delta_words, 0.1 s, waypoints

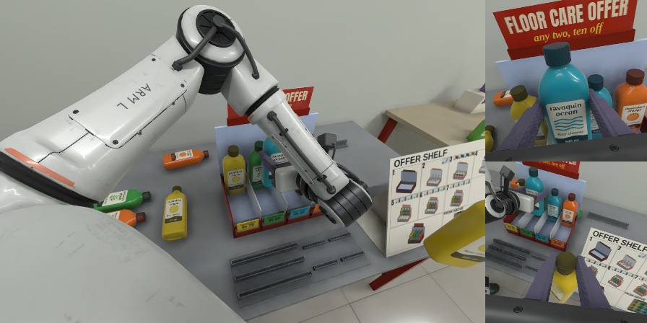R 408 207 159, -35 67 65, 88 1 47, 32. L 93 344 414, -26 36 90, 96 1 28, 70. Base. Head 36 42. Camera 592, 0 67 74, 100 0 0

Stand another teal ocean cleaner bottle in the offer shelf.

R up 3 near 1 tipaway 0 close 32 L right 51 down 8 away 19 tipaway 4 cw 1 tipleft 1 close 10 B500500500 E496500
